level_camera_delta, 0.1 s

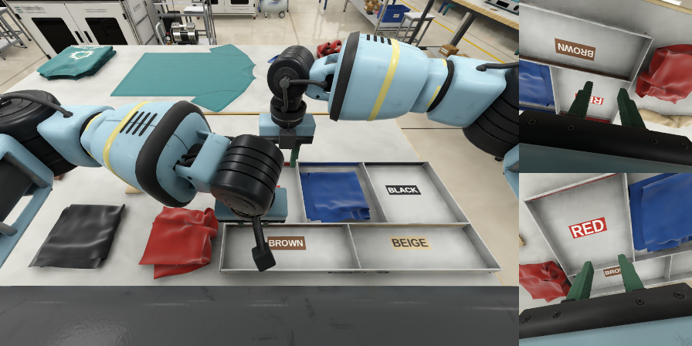R 56 374 327, 0 100 -9, 100 0 -1, 40. L -13 389 181, 0 98 19, -100 0 1, 40. Base. Head 0 52. Camera 1361, 0 79 62, 100 0 0

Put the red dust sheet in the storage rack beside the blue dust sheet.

R500500500 L500500500 B485532499 E500500
